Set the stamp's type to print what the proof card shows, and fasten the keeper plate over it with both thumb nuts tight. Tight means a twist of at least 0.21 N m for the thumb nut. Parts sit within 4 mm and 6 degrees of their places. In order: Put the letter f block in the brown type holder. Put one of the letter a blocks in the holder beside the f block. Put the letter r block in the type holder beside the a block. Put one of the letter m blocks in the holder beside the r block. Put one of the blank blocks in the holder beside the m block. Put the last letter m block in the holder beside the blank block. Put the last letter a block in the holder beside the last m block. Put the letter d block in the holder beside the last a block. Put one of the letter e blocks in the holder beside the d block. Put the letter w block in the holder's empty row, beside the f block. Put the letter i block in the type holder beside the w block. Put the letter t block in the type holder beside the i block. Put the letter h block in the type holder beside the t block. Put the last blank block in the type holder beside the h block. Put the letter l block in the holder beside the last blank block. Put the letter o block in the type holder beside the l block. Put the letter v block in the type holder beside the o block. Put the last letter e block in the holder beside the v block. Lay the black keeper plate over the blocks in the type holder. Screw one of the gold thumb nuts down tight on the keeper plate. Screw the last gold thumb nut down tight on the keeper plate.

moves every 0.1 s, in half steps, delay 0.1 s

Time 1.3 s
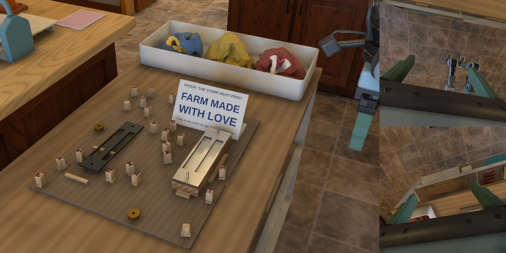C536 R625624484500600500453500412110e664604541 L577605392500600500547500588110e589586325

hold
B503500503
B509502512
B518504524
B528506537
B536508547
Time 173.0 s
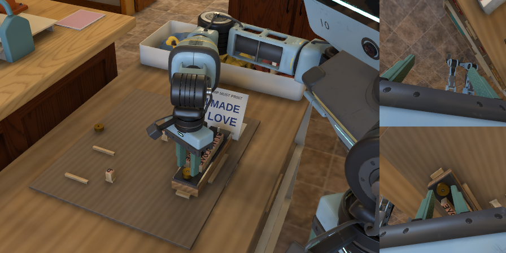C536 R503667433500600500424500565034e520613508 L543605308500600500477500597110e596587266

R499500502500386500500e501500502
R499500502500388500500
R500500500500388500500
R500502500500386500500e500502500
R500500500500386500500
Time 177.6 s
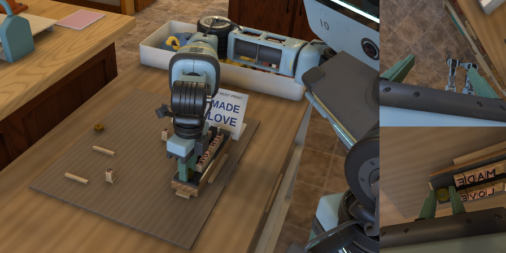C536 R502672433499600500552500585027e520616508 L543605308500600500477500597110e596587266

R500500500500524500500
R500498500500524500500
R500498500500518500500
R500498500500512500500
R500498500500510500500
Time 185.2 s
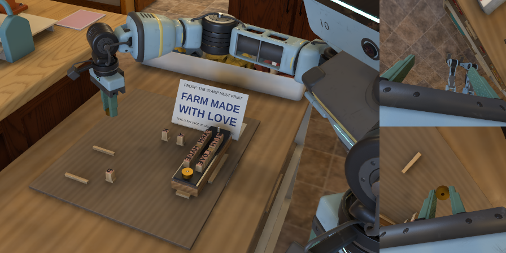C536 R453662489499600500425499566026e526614517 L543605308500600500477500597110e596587266

R593482488501388498500e556494558
R593496488499390498500e554494551
R594500486499390498500
R594500486501388498500
R593500488501388498500
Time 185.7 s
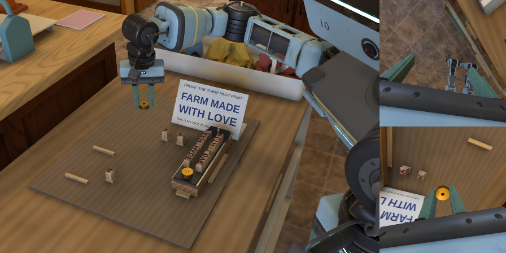C536 R475658486499600500402499479026e539613529 L543605308500600500477500597110e596587266

R591500490501388498500
R591500490501388498500
R591498490499390498500
R589500487499388498500
R588500485501390498500
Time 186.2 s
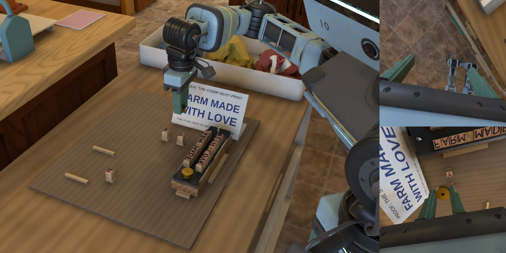C536 R503657482499600500479500402026e555615539 L543605308500600500477500597110e596587266

R590500485501390498500
R579498488501402498500
R564498490501420498500
R540500493501448498500
R516502494501478498500
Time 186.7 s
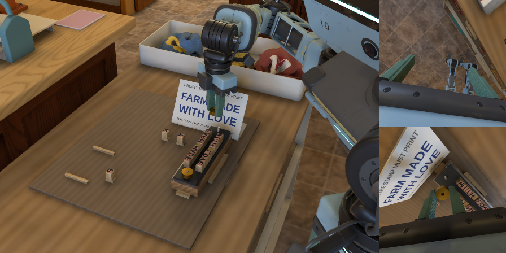C536 R522657479499600500558501419026e564615543 L543605308500600500477500597110e596587266

R502500499500494500500
R500500500
hold
hold
R500520500
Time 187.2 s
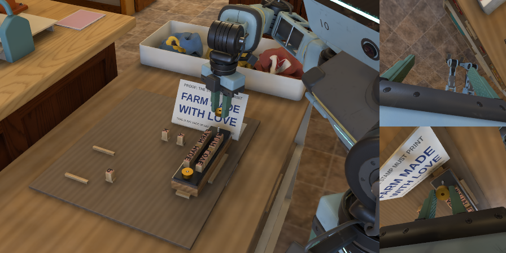C536 R524657478499600500567501425026e564615543 L543605308500600500477500597110e596587266

R501538498
R501540498
R500532500
R500516500
R498504499
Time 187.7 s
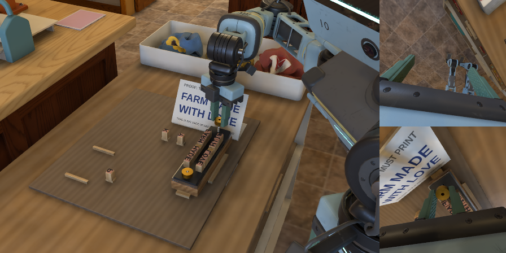C536 R524666478500600500566500425026e565615543 L543605308500600500477500597110e596587266

hold
R500500500
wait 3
R501500502
hold
hold
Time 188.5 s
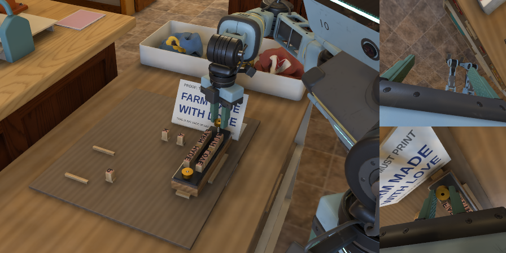C536 R524666479499600500566501425026e566615543 L543605308500600500477500597110e596587266

hold
R501500498
R499502498
R499506498
R499510498
R501510498
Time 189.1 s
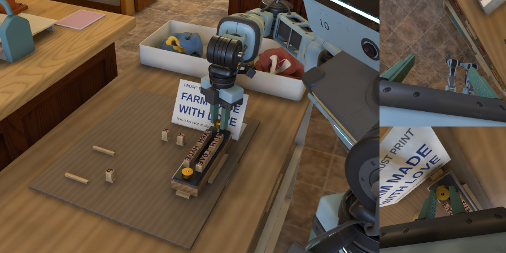C536 R524667478500600500566501425026e565616543 L543605308500600500477500597110e596587266

R501512498
R501516498498500499500
R501512498
R500508500
hold
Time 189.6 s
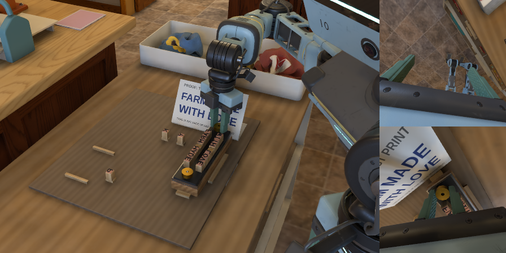C536 R524670478500600500566500425026e565616543 L543605308500600500477500597110e596587266

R501502498
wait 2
R500502500500538500500
R500504500500576500500
R500504500500598500500
R500504500500608500500
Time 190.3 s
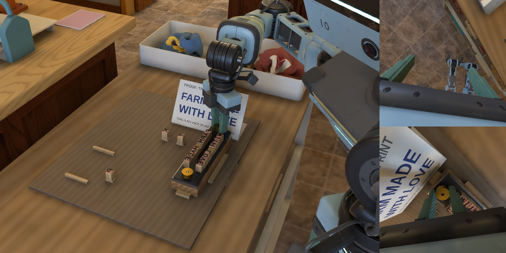C536 R524670478500600500544500410026e565616543 L543605308500600500477500597110e596587266

R500504500500612500500
R500504500500614500500
R500504500500614500500
R500504500500614500500
R500504500500612500500
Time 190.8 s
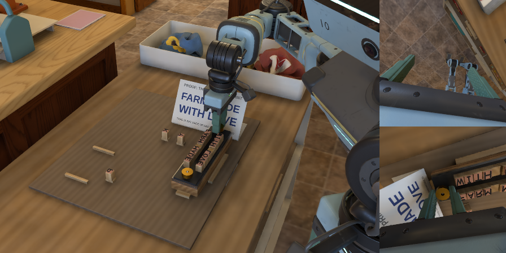C536 R524670478500600500437500423026e565616543 L543605308500600500477500597110e596587266

R500504500500614500500
R500504500500612500500
R498506499500614500500
R498504499500614500500
R498504499500612500500
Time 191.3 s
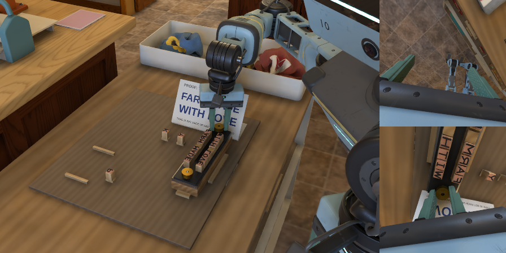C536 R524670478500600500401500517026e565616543 L543605308500600500477500597110e596587266

R498504499500612500500
R498504499500614500500
R498504499500614500500
R498504499500614500500
R498504499500612500500
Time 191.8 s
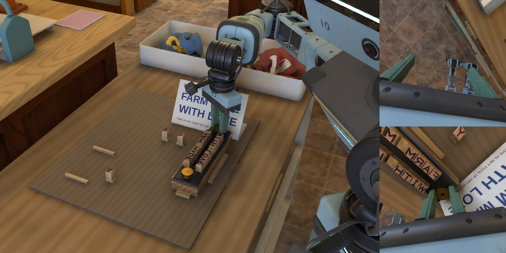C536 R524670478500600500466500594026e566615543 L543605308500600500477500597110e596587266

R498504499500614500500
R498504499500614500500
R498504499500612500500
R498504499500612500500
R498504499500612500500
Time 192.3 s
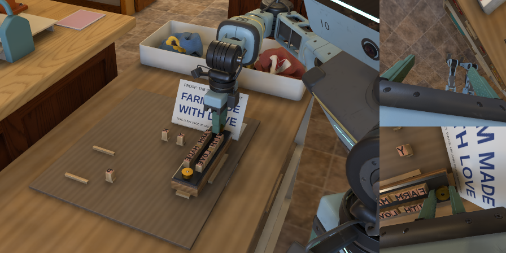C536 R524670478500600500565500576026e566615543 L543605308500600500477500597110e596587266

R498504499500612500500
R498506499500608500500
R498506499500588500500
R498506499500562500515
R498506499500534500508
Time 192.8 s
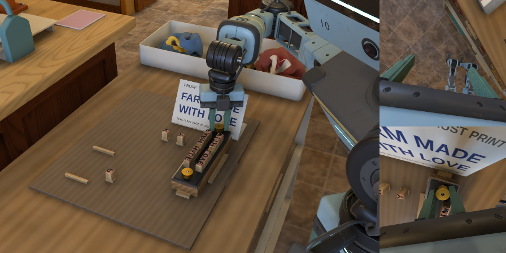C536 R524670478500600500600500501026e566615543 L543605308500600500477500597110e596587266

hold
hold
hold
hold
R500484500500480500500
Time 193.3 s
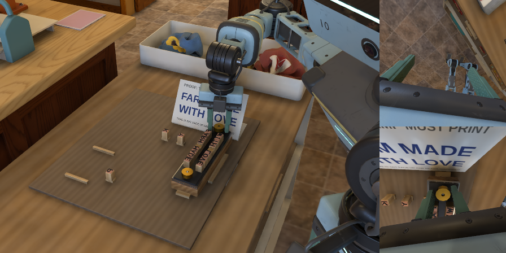C536 R524671478500600500599500486034e565615543 L543605308500600500477500597110e596587266

R500472500500456500500
R500478500500426500500
R499492502500400500500
R499500502500390500500
R500500500500388500500
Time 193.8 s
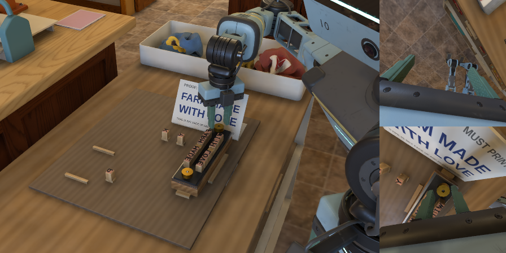C536 R524667478500600500588500547034e566615543 L543605308500600500477500597110e596587266

R502500501500388500500
R500500500500388500500
R500500500500384500500
R501502498500382500500
R501500498500384500500
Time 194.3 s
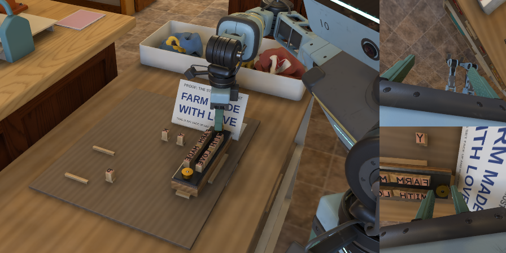C536 R524667478500600500501500600034e565615543 L543605308500600500477500597110e596587266

R500500500500386500500
R500500500500386500500
R500500500499388502500
R500500500499388502500
R500500500500388500500
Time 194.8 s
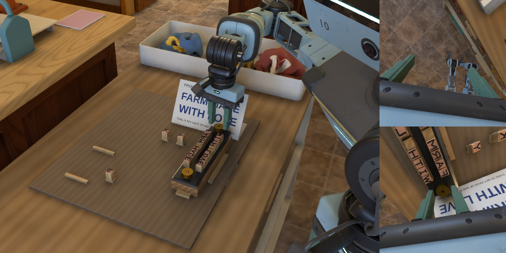C536 R524667478500600500408500539034e565614543 L543605308500600500477500597110e596587266

R500500500500386500500
R500500500500386500500
R502500501500388500500
R500500500500388500500
R499500502500388500500
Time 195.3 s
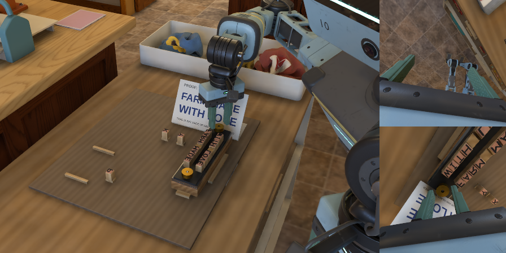C536 R524667478500600500415500447034e566614543 L543605308500600500477500597110e596587266

R499504502500388500500
R500508500500386500500
R498512499500386500500
R498514499502392501500
R500512500502420501500
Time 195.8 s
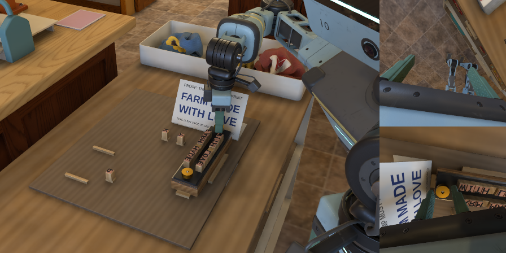C536 R524669478500600500515500401034e565614543 L543605308500600500477500597110e596587266

R500506500500452500481
R500502500500476500500
hold
hold
hold
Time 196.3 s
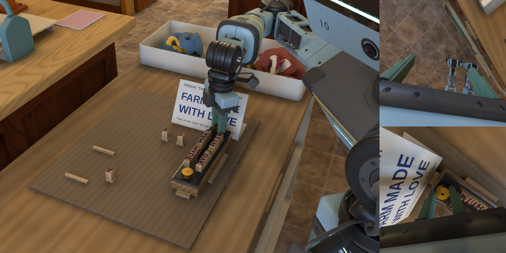C536 R524670478500600500537500407027e565615543 L543605308500600500477500597110e596587266

hold
R500502500500538500500
R500502500500578500500
R500502500500600500500
R500502500500610500500
R500502500500614500500
